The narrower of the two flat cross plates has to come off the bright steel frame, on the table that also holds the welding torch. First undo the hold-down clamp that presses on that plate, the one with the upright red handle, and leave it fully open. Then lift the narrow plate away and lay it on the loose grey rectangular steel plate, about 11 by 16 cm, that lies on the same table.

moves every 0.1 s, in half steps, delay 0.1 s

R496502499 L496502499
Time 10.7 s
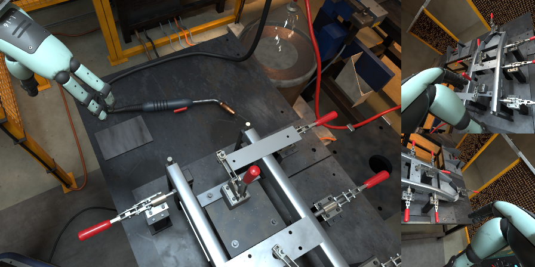C561 R437564216500600500595500470080t513490603i518589604m503589605e375547164 L461576303500600500405500530080t513510603i518411604m503410605e399585343

L499502504
L509504519499502498500
L524512546496504493500
L545526571493508490500
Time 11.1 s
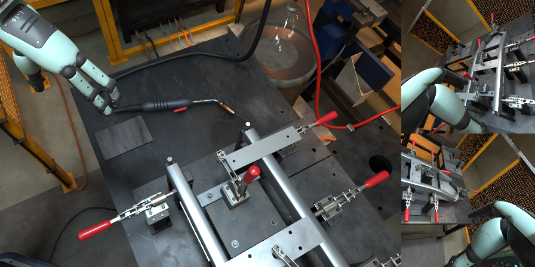C561 R437564216500600500596500470080t513490603i518589604m503589605e375547164 L463576306501600499405502531080t513510603i518411604m503410605e400586343

L564544582493512490500e531558515
L584564578497516489500e550568506
L600582551501524488500e565570491
L610594516509530490500e580562473
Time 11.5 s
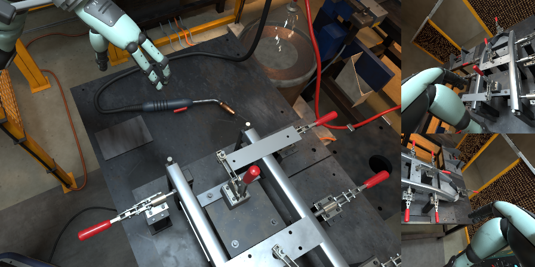C561 R437564216500600500596500470080t513490603i518589604m503589605e375547164 L483590324509599493411511544080t513510603i518411604m503410605e411604346

L609588481517534490500e586550453
L601572449522536489500e586530443
L584554436524534490500e575520438
L561534438522528489500e559508446
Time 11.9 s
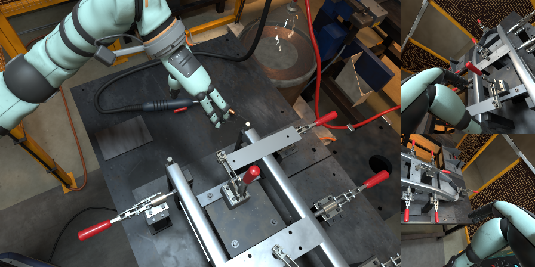C561 R437564216500600500595500470080t513490603i518589604m503589605e375547164 L506606317514599504426508567080t513510603i518411604m503410605e428612335

L536518454515518492500e535502462
L515506475508510494500e520494479
hold
hold
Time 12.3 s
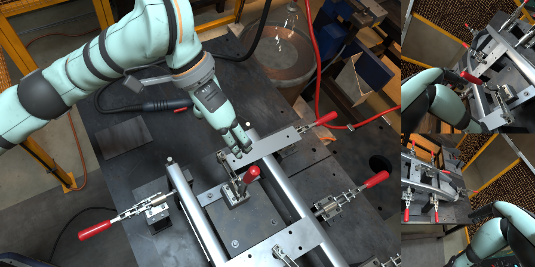C561 R437564216500600500596500470080t513490603i518589604m503589605e375547164 L512609311518598510433505574080t513510603i518411604m503410605e433612330

hold
hold
hold
hold
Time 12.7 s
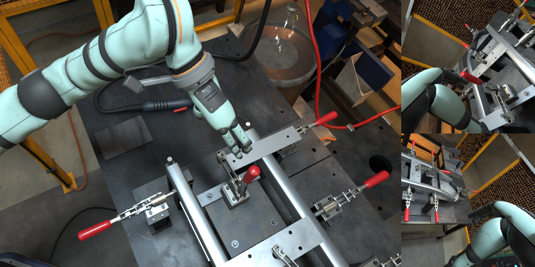C561 R437564216500600500595500470080t513490603i518589604m503589605e375547164 L512609311518598510433505574080t513510603i518411604m503410605e433612330

L492502498
hold
L494500498
R497502497
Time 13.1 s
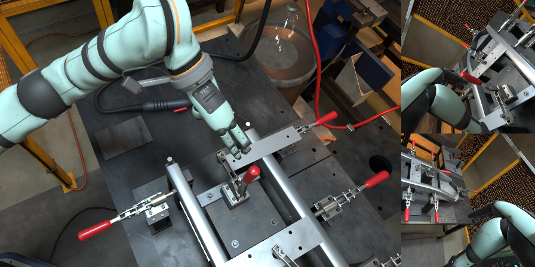C561 R437564216500600500596500470080t513490603i518589604m503589605e375547164 L511609311519598510433505574080t513510603i518411604m503410605e432612331

hold
L497502497t500499500i500501500m500502500
L502510494t500493501i500507501m500507500
L507522491t500489501i500512501m500512500
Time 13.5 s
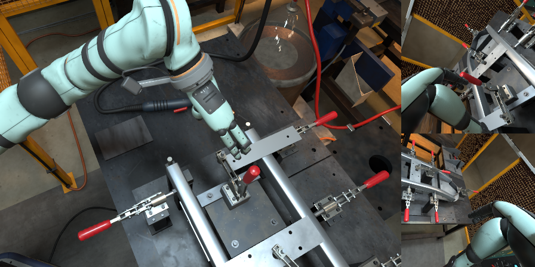C561 R437564216500600500596500470080t513490603i518589604m503589605e375547164 L511609310518598510433505574080t513510604i518412605m503411605e432612331

L510524486t500487501i500513501m500512500
L512516480t500496501i500502500m500501500
L510506478t500484500i500509500m500504500
L509498475t500497500i500502500m500504500
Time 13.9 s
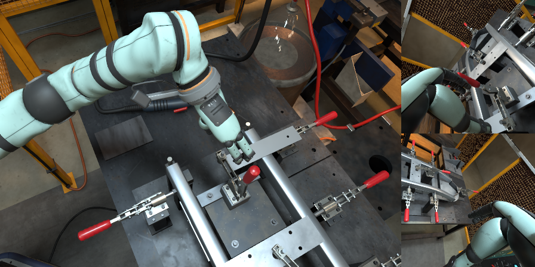C561 R437564216500600500596500470080t513490603i518589604m503589605e375547164 L514613307518598510433505574064t513498605i518423606m504421605e434614329

L509496475t500490500i500506500
L507496475t500504499i500499500m500501500
L511500470m500498500
L515502463
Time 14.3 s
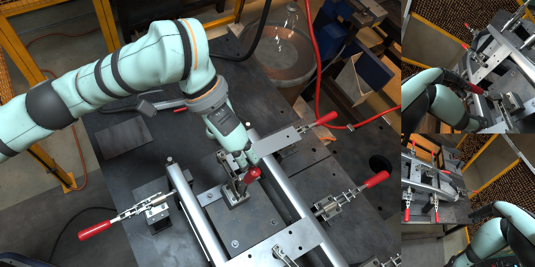C561 R437564216500600500596500470080t513490603i518589604m503589605e375547164 L517612303518598510432505574049t513492605i518428606m503433605e437614326

L519506453m501490501
L521510448m501489500
L522516450m501492500
L521520456m501495500
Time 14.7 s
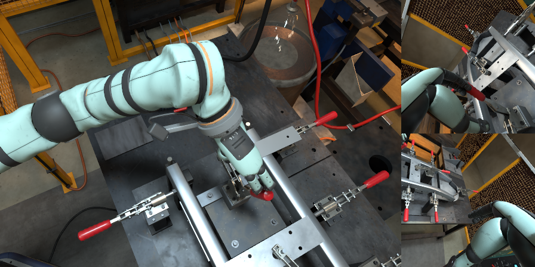C561 R437564215500600500595500470080t513490603i518589604m503589605e375547163 L522614293518598510433505574056t513495604i518427606m503426605e441614320

L517520463
L514522464
L512524466m500499500
L510522472
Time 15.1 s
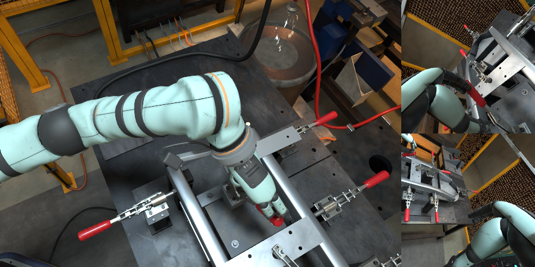C561 R437564216500600500596500470080t513490603i518589604m503589605e375547164 L527619285518598510433505574057t513495604i518427606m504423605e445616313

L506518479m500501500
L502518486
L501514490m500502500
L498508491m500502500
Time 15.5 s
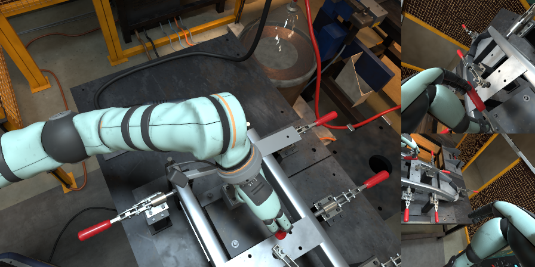C561 R437564216500600500596500470080t513490603i518589604m503589605e375547164 L529622281519598510433505574057t513495604i518427606m504424605e446618311

L497506495m500502500
Li500498499
Lm500501500
hold
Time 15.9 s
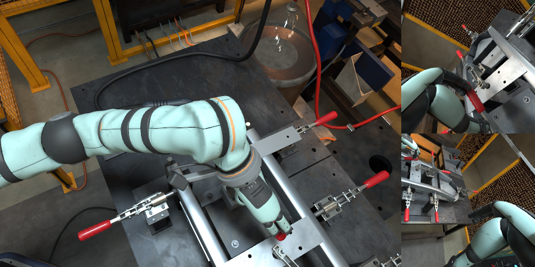C561 R437564216500600500596500470080t513490603i518589604m503589605e375547164 L528623281519598509433506574055t513495604i518428605m503427605e446618311

L498502499i500497500
L495482509504504499500
L494456521508510494500
L490448549511516489500i500500501
